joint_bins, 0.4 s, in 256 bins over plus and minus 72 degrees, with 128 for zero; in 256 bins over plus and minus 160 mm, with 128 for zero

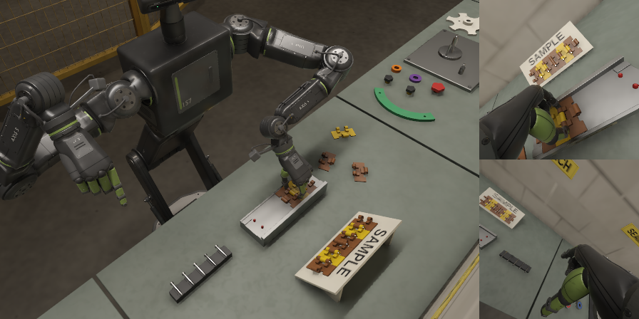R joints 35 83 26 121 97 -114 30, 296 -404 401, 0 0 -100, 100 0 0, 72, tips 15 -12 123, 15 106 124, 6 44 75, -10 40 66, -21 39 60. L joints 78 33 -103 122 34 -83 99, 426 72 51, 0 0 -100, -100 -1 0, 22, tips 14 -21 124, 15 -71 125, 6 -45 62, -10 -43 56, -22 -42 51. Torso joints 462. Base. Camera 872 -555 1066, -49 45 -75, 70 72 -3

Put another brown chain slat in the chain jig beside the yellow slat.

128 128 128 128 128 128 128 191 128 128 128 128 128 128 128 128 128 128 128 128 128 128 128 128 128 128 128 128 128 128 85 127 141 128 128 115 129 128 129 130 128 128 130 128 128 128 128 128 128 128
